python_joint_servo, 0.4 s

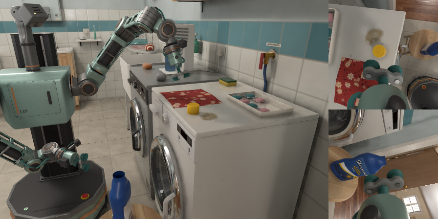R joints 88 -11 39 99 -64 57 -16, 481 211 678, 67 74 0, -1 0 100, 40. L joints 168 37 5 73 71 -40 93, 487 612 991, 29 23 -93, -4 -97 -25, 40. Torso joints 395. Camera 1318 278 1212, -89 28 -37, 30 95 0
right.servo_j([1.542, -0.191, 0.675, 1.723, -1.124, 1.001, -0.287])
right.gripper.move(0.040)
left.servo_j([2.927, 0.641, 0.079, 1.279, 1.244, -0.691, 1.616])
left.gripper.move(0.040)
torso.move(0.395)

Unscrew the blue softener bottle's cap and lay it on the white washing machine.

finish()
